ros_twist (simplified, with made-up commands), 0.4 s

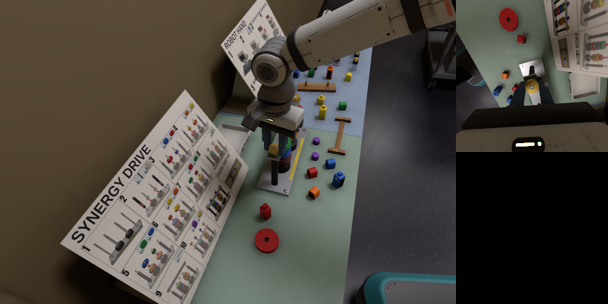R 609 -240 160, 0 0 -100, 88 -47 0, 27. Camera 621 206 638, 15 -66 -73, -99 -9 -12

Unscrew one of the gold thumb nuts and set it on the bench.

twist: {linear: {x: -0.001, y: 0.002, z: 0.000}, angular: {x: 0.01, y: 0.00, z: 1.08}}
gripper: {position: 0.000}
